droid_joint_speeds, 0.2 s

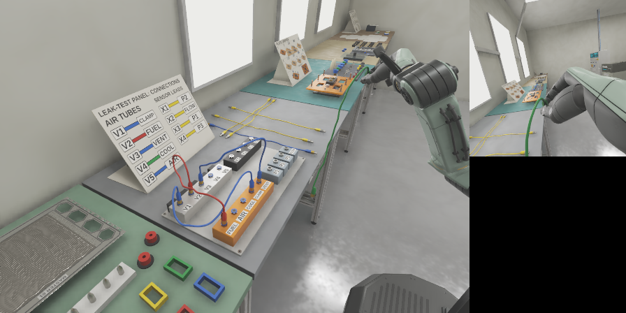R joints -41 6 136 -101 -111 86, 448 -13 1194, 65 -53 -54, -34 -84 42, 0, tips 20 44 148, 22 70 150, 8 54 76, -13 52 67. Torso joints 692. Base. Camera 373 808 1410, 45 -70 -55, -85 -53 -2

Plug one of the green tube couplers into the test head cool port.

[-0.45, -0.30, -0.21, 0.32, 0.05, 0.76, 1.00, 0.000, 0.000, 0.000, 0.000, 0.000, 0.000, 0.000, 0.000, 0.000, 0.000, 0.000, 0.000, 0.000, 0.000, 0.000, 0.00]
